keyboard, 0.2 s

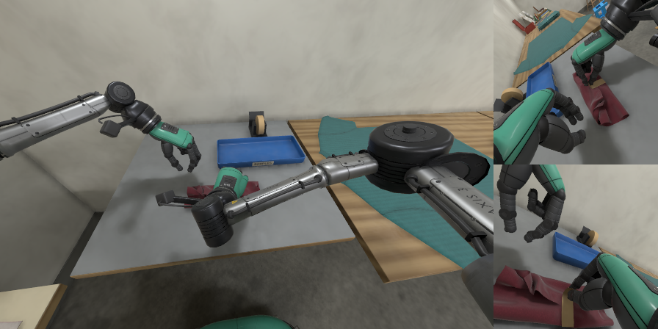R -50 393 305, -5 92 39, 21 -37 90, 0, tips 14 40 125, 16 52 126, 6 45 63, -10 43 56, -22 42 51. L -175 348 348, 1 100 -9, -99 0 -12, 14, tips 15 -32 124, 23 -61 125, 6 -62 125, -10 -40 66, -22 -39 59. Base. Camera 431, 2 69 72, 100 -3 0

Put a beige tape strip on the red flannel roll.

-
